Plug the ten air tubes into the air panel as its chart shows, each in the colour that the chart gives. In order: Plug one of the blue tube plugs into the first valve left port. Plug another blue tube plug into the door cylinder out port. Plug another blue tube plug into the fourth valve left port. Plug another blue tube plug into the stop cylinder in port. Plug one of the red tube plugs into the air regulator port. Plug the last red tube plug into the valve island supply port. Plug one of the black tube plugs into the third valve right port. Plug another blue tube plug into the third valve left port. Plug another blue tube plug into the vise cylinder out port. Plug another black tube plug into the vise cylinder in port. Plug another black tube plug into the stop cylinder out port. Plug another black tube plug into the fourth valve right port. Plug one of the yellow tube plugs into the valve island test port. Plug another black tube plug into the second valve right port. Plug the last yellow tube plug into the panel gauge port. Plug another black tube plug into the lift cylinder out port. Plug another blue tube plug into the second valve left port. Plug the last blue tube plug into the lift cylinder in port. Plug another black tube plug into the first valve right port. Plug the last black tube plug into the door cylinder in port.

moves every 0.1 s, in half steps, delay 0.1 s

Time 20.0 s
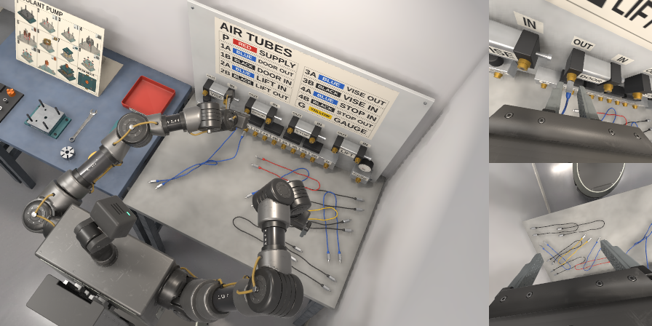C563 R547834368500600500411500546110e531764305 L518872488540572556589485456028e430820439

L495494494
L488486484
L475476472499500502500
L456472464497502503500
L429482465494504505500
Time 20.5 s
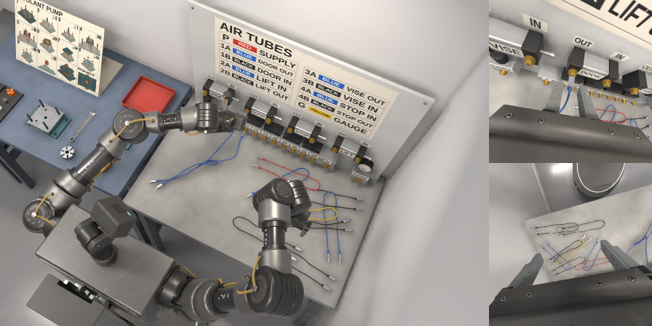C563 R547834368500600500411500546110e531764305 L513868483540573555588486456028e425816442

L406494472493506508500e418458545
L390506478490510512500e405446541
L378512481488510513500e398446537
L372514481488510513500e392456535
L370514481488510513500e391468531
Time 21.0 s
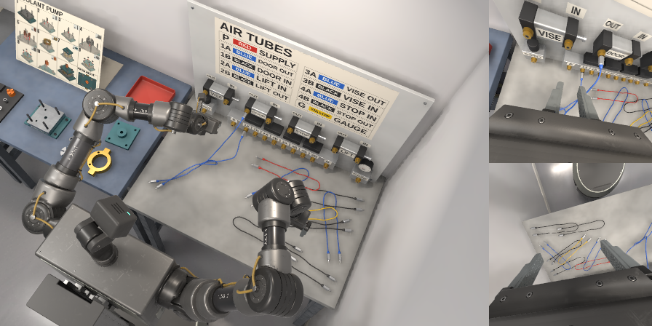C563 R547834368500600500411500546110e531764305 L485869477537580547586490450028e400804453

L372514483487510515500e394466521
L371514485487510515500e396472515
L373512484489510516500e396484515
L372514481489510516500e395490511
L372514481490510514500e395480496
